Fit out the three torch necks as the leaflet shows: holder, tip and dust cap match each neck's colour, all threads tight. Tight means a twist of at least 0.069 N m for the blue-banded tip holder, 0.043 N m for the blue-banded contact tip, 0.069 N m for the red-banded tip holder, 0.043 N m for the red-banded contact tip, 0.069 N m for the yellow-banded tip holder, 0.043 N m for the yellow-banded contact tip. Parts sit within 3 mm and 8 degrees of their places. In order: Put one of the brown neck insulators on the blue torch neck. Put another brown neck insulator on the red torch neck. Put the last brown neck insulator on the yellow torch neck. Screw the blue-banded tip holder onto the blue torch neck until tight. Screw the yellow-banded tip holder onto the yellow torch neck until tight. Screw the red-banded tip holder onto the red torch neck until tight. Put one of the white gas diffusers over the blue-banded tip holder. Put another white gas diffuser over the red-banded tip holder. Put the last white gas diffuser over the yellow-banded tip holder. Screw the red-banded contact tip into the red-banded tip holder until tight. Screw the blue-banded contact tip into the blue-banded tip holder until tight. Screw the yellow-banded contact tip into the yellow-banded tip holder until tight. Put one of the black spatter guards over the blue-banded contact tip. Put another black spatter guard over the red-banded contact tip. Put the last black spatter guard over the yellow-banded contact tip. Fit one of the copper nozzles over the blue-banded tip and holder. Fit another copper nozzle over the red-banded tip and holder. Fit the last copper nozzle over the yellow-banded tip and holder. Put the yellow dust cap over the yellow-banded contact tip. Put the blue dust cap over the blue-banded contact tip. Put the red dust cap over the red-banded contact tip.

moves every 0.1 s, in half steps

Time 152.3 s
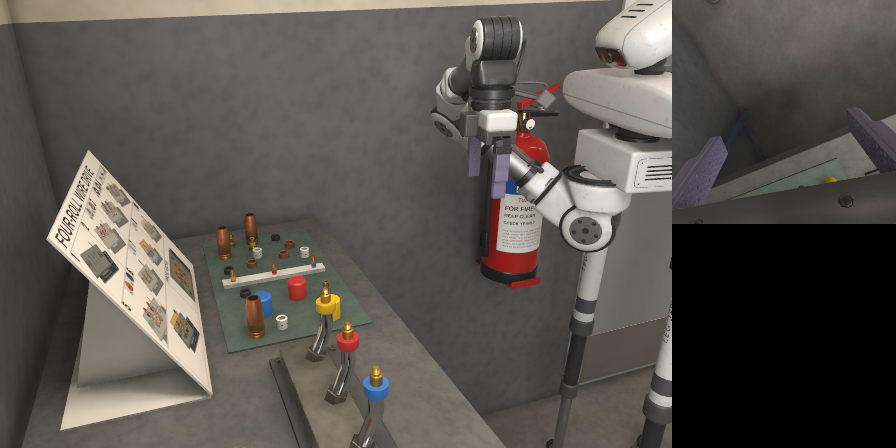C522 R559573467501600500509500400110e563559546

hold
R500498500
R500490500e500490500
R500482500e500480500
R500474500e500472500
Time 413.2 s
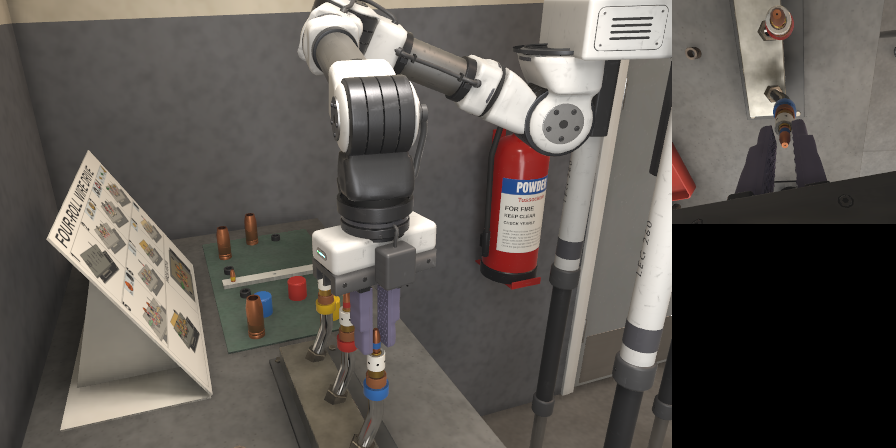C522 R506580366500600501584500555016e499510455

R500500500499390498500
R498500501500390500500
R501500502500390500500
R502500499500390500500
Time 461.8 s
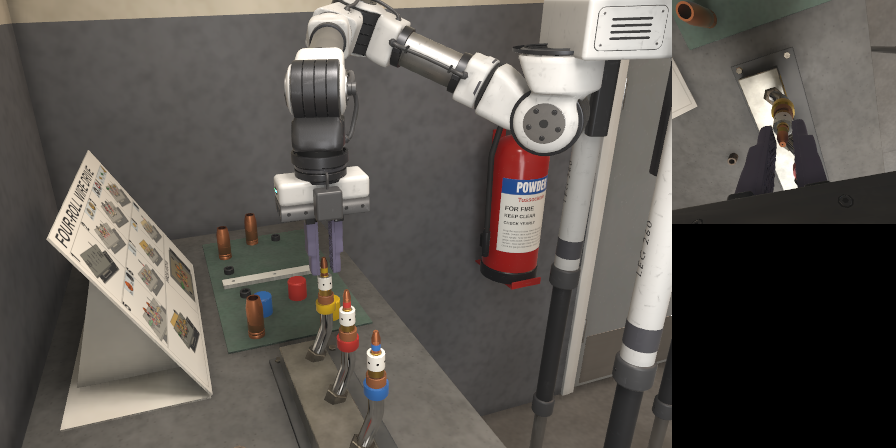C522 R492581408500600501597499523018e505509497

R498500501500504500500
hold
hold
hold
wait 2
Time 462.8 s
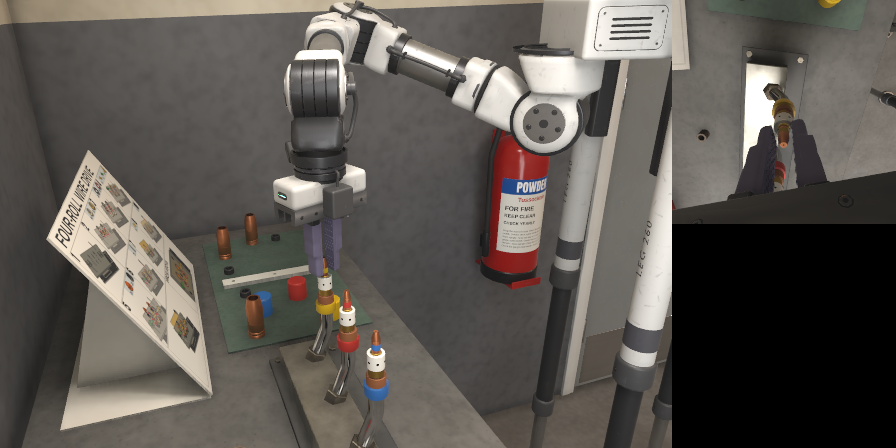C522 R492581409500600501572499569016e503514498

R499500498500390500500
R499500498500390500500
R500500500500390500500
R500500500500390500500e491536504
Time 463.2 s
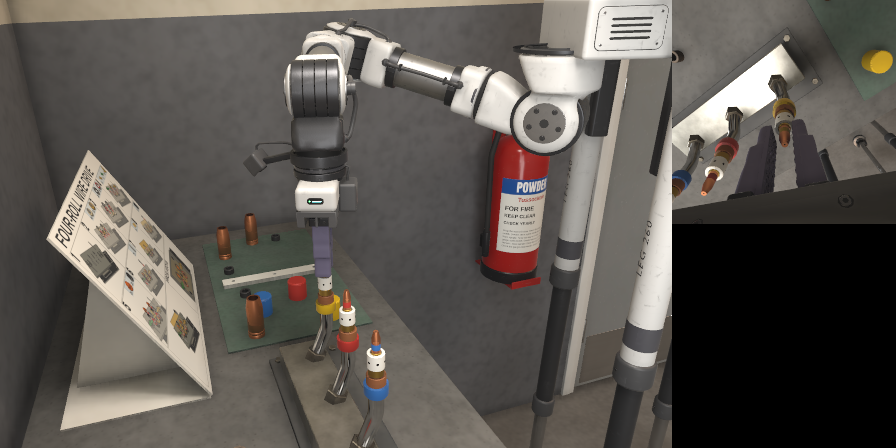C522 R492581409500600501498499600016e501521499

R500500500500390500500
R500500500500390500500
R500500500500390500500
R500500500500390500500
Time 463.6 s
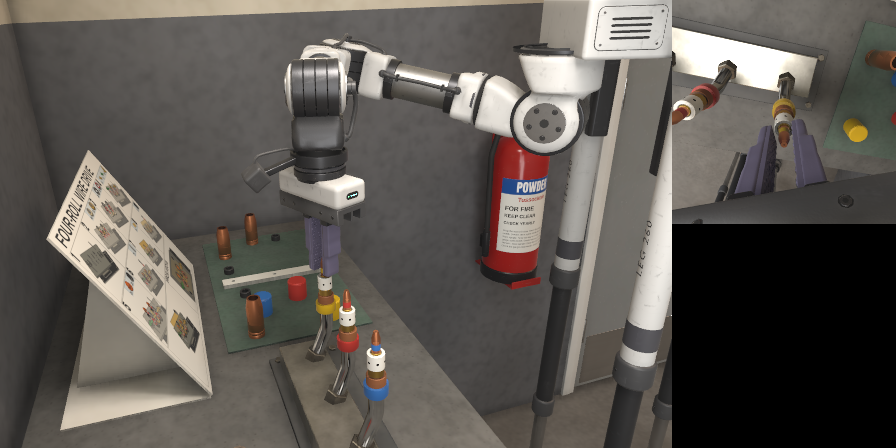C522 R492581409500600501425500566016e500527499

R500500500500390500500e494530496
R500500500500390500500
R500502500500390500500
R500500500500390500500
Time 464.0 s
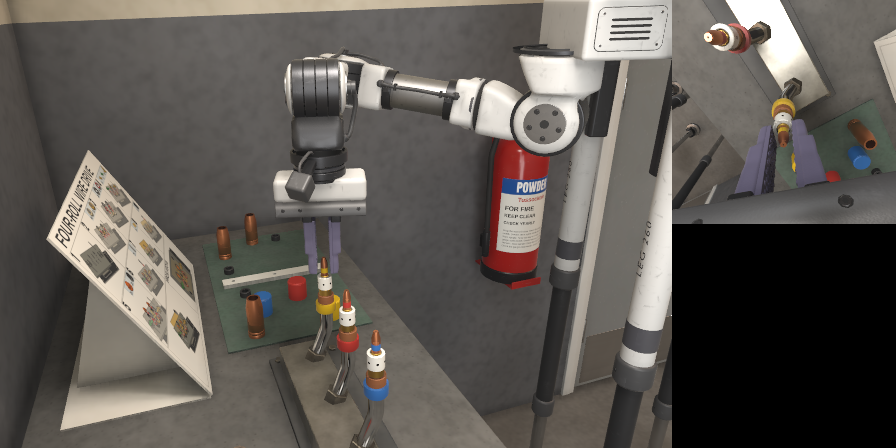C522 R492581409500600501401500489016e499533499

R500500500500390500500
R500500500500390500500e496526495
R500502500500390500500e499504498
R500502500500388500500e502486499
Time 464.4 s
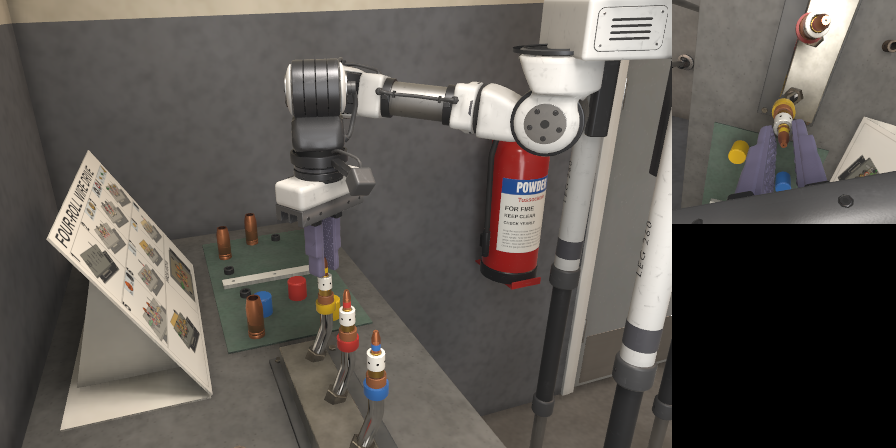C522 R492581409500600500441501420016e498536498

R500500500500388500500
R500500500500390500500
R500500500500390500500
R500500500500390500500e502486499
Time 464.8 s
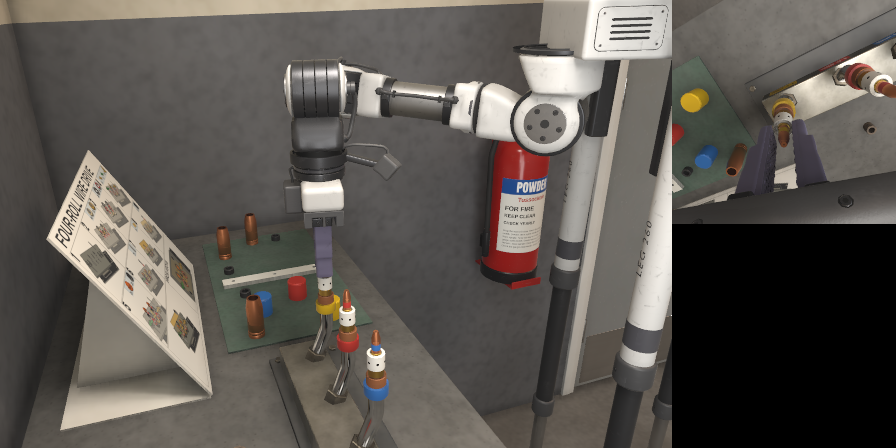C522 R492581409501600500519500402016e498537498

R500500500500390500500
R500500500500390500500
R500500500500390500500
R500500500500398500500
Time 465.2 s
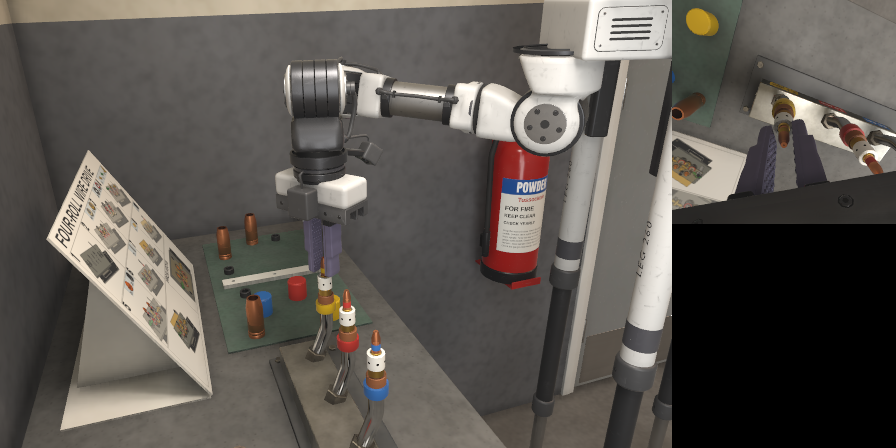C522 R492581409501600501585500448016e498537498

R500500500501436502500
R500500500501476502500
hold
R500500500500500500493
